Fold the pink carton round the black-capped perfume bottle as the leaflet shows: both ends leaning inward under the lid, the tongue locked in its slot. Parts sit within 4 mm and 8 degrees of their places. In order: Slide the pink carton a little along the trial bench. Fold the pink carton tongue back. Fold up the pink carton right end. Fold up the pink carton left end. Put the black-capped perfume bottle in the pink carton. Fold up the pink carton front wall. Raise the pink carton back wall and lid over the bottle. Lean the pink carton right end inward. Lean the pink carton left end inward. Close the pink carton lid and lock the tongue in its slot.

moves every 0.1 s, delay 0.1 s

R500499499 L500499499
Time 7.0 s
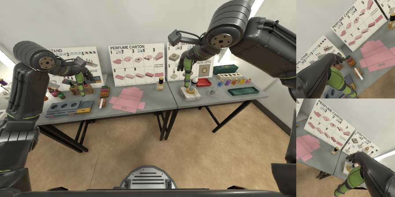C548 R539563336500600500501500600096t515488623i521606624m504606625r487607622l472604602e608541290 L426582343500600500500500400096t515512623i521394624m504394625r487393622l472396602e390587279

B505502506
B516507520
B528512537
B536515546
B535515544
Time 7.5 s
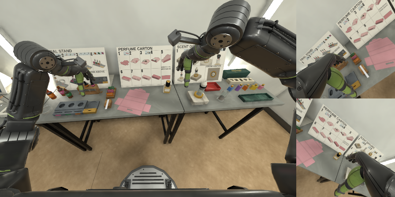C548 R538563337500600500501500600096t515488623i521606624m504606625r487607622l472604602e609541288 L426582344500600500500500400096t515512623i521394624m504394625r487393622l472396602e391587281

B526511532
B511505514
hold
L505494492
hold
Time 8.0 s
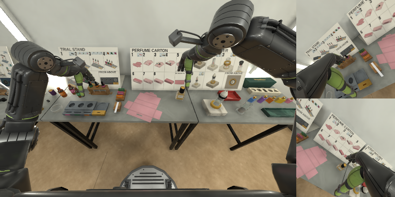C548 R539563335500600500501500600096t515488623i521606624m504606625r487607622l472604602e608541290 L427582342500600500500500400096t515512623i521394624m504394625r487393622l472396602e390587278

hold
hold
hold
hold
hold
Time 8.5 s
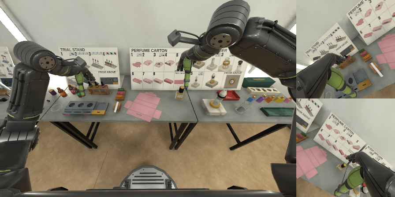C548 R538564336500600500501500600096t515488623i521606624m504606625r487607622l472604602e608541290 L426582343500600500500500400096t515512623i521394624m504394625r487393622l472396602e391587278

hold
hold
Rt517509502i501507497m500503500r500501500
Rt548539497i502520490m500516497r499508497l499502499
Rt559569479i504529482m500529491r498521491l496506496
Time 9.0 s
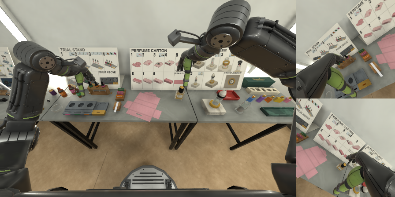C548 R538563336500600500501500600096t526493625i522609623m504609625r487608621l472604602e608541290 L426582343500600500500500400096t515512623i521394624m504394625r487393622l472396602e390587279

Rt536587459i505530476m500537482r497525486l492512490
Rt497577456m500529481r496526482l491514488
Rt480547472l492513487
Rt484519489i500503496m501506494r499506495l496505494
Rt491503500i497493507m500495505r500498501l498502497
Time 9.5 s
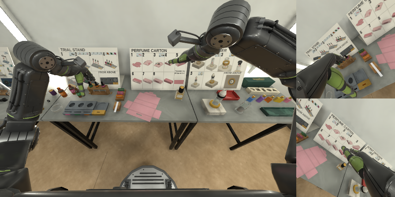C548 R538563336500600500501500600033t564598577i526640601m504652604r483642601l461620589e607541290 L426582343500600500500500400096t515512623i521394624m504394625r487393622l472396602e390587279

Rt495489508i491463523m499456522r501473516l500492506
Rt489474512i492431525m500409508r503430514l505460515
Rt479462507i496423513m502406469r506408478l513428495
Rt468457497i499450501m503442450r506432452l515433463
Rt476472494i499479497m502482464r503473454l504464458
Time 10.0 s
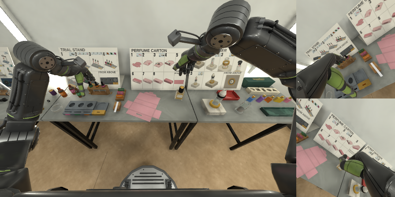C548 R538563336500600500501500600000t542569588i517564628m505551598r488552601l473557598e607541290 L426582343500600500500500400096t515512623i521394624m504394625r487393622l472396602e390587279

Rt486484494i500494498l505493476
Rt496495496i500497499m500500496r500500492l503500494
Rt498497497l501501496
Rt498498499i500496499 Lt517491502i501493497m500497500
Lt548461497i502480490m500484497r499493498l499498499
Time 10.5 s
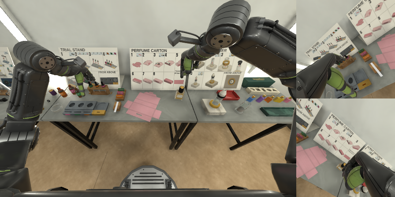C548 R538563336500600500501500600000t523545581i517551625m506544574r490540566l477539561e608541290 L426582343500600500500500400096t516512623i521394624m504394625r487393622l472396602e390587279

Lt559431479i504471482m500471491r498479491l496494496
Ri500499500 Lt536413459i505470476m500463482r497474486l492488490
Lt497423456m500471481r496474481l491486488
Lt480453472l492487487
Lt484481489i500497496m501494494r499494495l496495494
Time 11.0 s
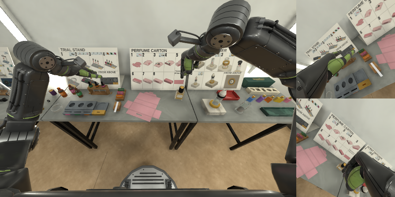C548 R538563336500600500501500600000t522544581i517547624m506544574r490540566l478539560e608541290 L426582343500600500500500400040t572410582i526361602m504350606r483362604l463383593e390587279

Lt491497500i497507507m500505505r500501502l498498497
Lt495511508i491537523m499544522r501523515l500508506
Lt489526512i492569525m500590508r504573513l505540515
Lt479538507i496577513m502594469r506594477l513572495
Lt468543498i499550501m503558450r506569450l515567463
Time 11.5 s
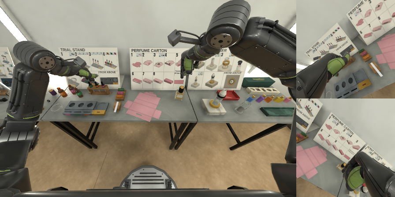C548 R538563336500600500501500600000t522544581i517547624m506544574r490540566l478539560e607541290 L426582343500600500500500400000t551417588i517413628m504421621r486413619l466409606e390587279

Lt476528494i499521497m502518464r503526455l504536458
Lt486516494i500506498l505507476
Lt496505496i500503499m500501496r500500494l503500492
R499501499501500500500 L502500499501500500500t498503497l501499496
R492510496505498501500 L512505501504502499500t498502498i500504499l501499497e495501494
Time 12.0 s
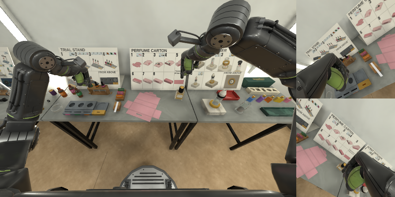C548 R538563336500600500501500600000t522544581i517547624m506544574r490540566l478539560e607541290 L426582343500600500500500400000t524454582i517449625m506457575r490460567l477462562e390587279

R484520492509495503500 L523511503508505498500e495505490
R478528490512493504500 L531515503511506497500
R475532490515492504500 L537517504513507496500i500501500
R473535489515492504500 L540519504514507496500
R473535489515492505500 L540519504515507496500e517532488
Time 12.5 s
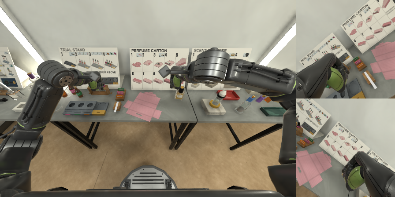C548 R527577333494598521490479597000t522544581i517547624m506544574r490540566l478539560e608549291 L442590346506598518490518402000t522456580i517453624m506457574r490460566l478461560e391593275

R475534490516492505500 L538520504515508496500e518533485
R478533492516492505500 L537522503514508496500
R480534495514493504500 L534523503514507496500
R482536498513493504500e494534496 L532524503514507496500
R484540503511494503500e496533494 L530529502512506497500
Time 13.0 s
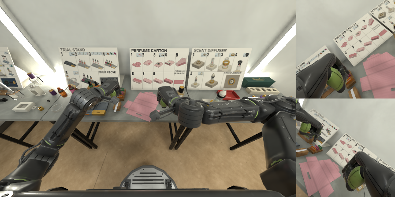C548 R514597330482588544479452585000t522544581i517547624m506544574r490540566l478539560e605567292 L463602349517589542479545413000t522456580i517453624m506457574r490460566l478461560e400609266

R487544507509496503500e495533492 L527534503510505497500
R490545510508496503500e496531490 L522538503510505497500
R493544511508496502500e497527490 L517540502509505497500
R495536509507497502500e497521492 L512534500508504498500
R497525506505498502500 L508523499506503498500
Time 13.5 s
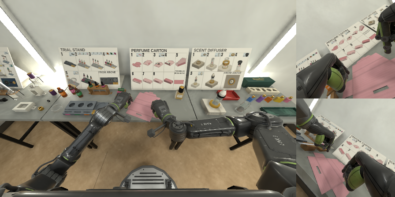C548 R507621336474579556475439575000t522544581i517547624m506544574r490540566l478539560e602584288 L475622351527579555474561425000t522456580i517453624m506457574r490460566l478461560e407621253

R499512503503499501500 L503511499
L501503500
hold
hold
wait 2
L499498499
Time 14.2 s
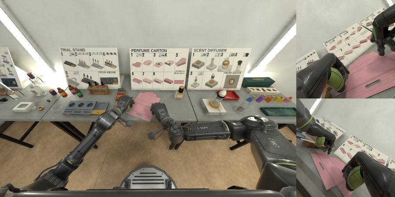C548 R507626337472576558475435572000t522544581i517547624m506544574r490540566l478539560e602589286 L477627352529577557473564428000t522456580i517453624m506457574r490460566l478461560e410623249

R500498499 L499497499
hold
hold
hold
R500507498 L500506500
R501515498 L500513500501500500500
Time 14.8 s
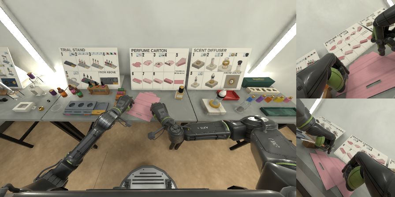C548 R507626337472576558475435572000t522544581i517547624m506544574r490540566l478539560e602589286 L477626352529577557473564428000t522456580i517453624m506457574r490460566l478461560e409623249

R501515498 L500514500
R500511499 L500511500
R500510499 L500509499
R501508500 L501507498
R506504499e504497499 L504503495
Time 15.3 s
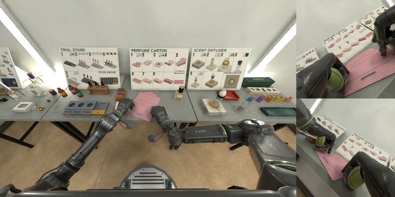C548 R507633337472576558475435572000t522544581i517547624m506544574r490540566l478539560e601593284 L477633352529576558473564428000t522456580i517453624m506457574r490460566l478461560e411625247

R512502499 L508501490
R519502499 L512501484
R522502499 L515501480
R523502498 L517501479
R522502498499500499500 L517501481
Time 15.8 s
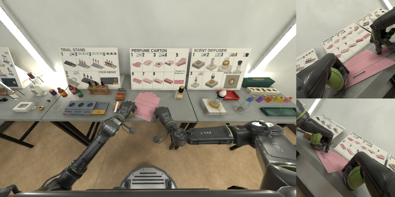C548 R513634336471576559475435572000t521544581i517549625m506544574r490540566l478539560e606590281 L481633346529576558474565429000t522456580i517451625m506457574r490460566l478461560e415627241

R517502499 L514501484
R512502500i500497499 L510501488
R507503500
L502501498i500502499
Ri501496499
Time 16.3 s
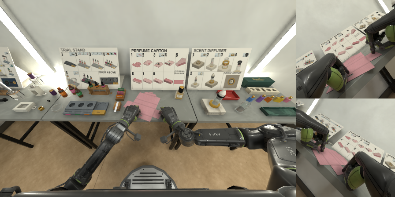C548 R520634336472576558474435572000t521544581i517550625m506544574r490540566l478539560e612588277 L487633339529576558473565429000t522456580i517451625m506457574r490460566l478461560e421630236

Li500501500
R502502500
R502497500i500495498e501495502 L501497499
R500492500e501494503 L499492500
R489491501e493499509 L490489510
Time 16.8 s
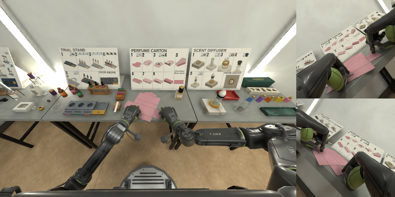C548 R521633336472576558474436572000t521544581i517546624m506544574r490540566l478539560e612587277 L487633339529576558473564428000t521456580i517453624m506457574r490460566l478461560e421630236

R477492501i500501500e484506515 L481490520
R471496501i500502501e479509517 L477495526i500499500
R472500501i500501501e478511515 L477500527
R481505500i500501500e483510509 L484505518
R491509499i500501500 L493509508
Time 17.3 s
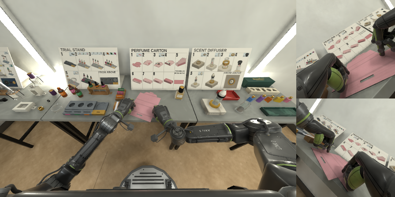C548 R509631336472577558474436572000t521544581i518547624m506544574r490540566l478539560e604589284 L478630350529576558473564428000t521456580i518454624m506457574r490460566l478461560e413625245

R497509499 L499510502
R499508499 L501509499
R500507499i500499500 L500506499
Ri500499500 Li499498501
Ri500497499 Li499498501
